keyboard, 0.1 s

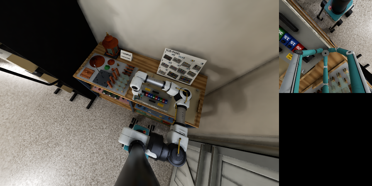R -25 898 317, 0 100 0, -99 0 11, 20, tips 0 -16 198, 14 8 199, -14 8 199. Base. Camera 988, 0 93 37, 100 0 0

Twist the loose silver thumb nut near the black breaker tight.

> x14 thumb 0 -2 0 index 3 1 1 middle -2 1 1
